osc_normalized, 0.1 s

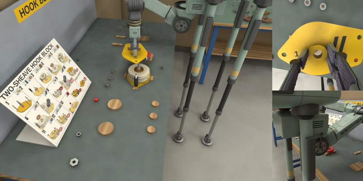R 473 326 1008, 0 1 -100, 21 -98 -1, 43. Base. Camera 300 1260 1603, 13 -72 -68, -99 -17 0

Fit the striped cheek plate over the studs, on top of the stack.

[-0.044, 0.035, -0.044, 0.000, 0.006, -0.094, 0.53, 0.000, 0.000, 0.000]
